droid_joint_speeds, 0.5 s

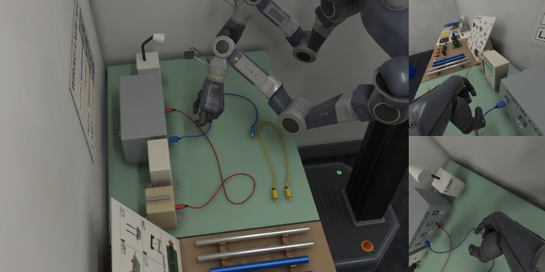R joints 68 27 -39 111 53 -104 88, 449 -277 139, 34 84 -41, 37 -53 -77, 15, tips 15 26 124, 15 68 125, 6 43 74, -10 40 66, -21 39 59. L joints -37 55 -7 59 -42 -115 121, 569 -5 140, 44 -2 -90, -2 -100 1, 15, tips 17 -26 107, 17 -68 108, 6 -44 74, -10 -40 65, -22 -40 58. Torso joints 529. Base. Camera 660 1023 1306, -7 -63 -77, -99 14 -2

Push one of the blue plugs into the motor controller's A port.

[0.00, 0.00, 0.00, 0.00, 0.00, 0.00, 0.00, 0.85, 0.000, 0.000, 0.000, 0.000, 0.000, 0.000, 0.000, 0.000, 0.000, 0.000, 0.000, 0.000, 0.000, 0.000, 0.000, 0.01, 0.01, 0.02, -0.17, 0.02, 0.13, 0.08, 0.87, 0.002, -0.002, 0.000, 0.001, 0.002, 0.000, 0.000, 0.002, 0.001, 0.000, 0.002, 0.002, 0.001, 0.002, 0.003, 0.000, 0.000, 0.000, 0.000]
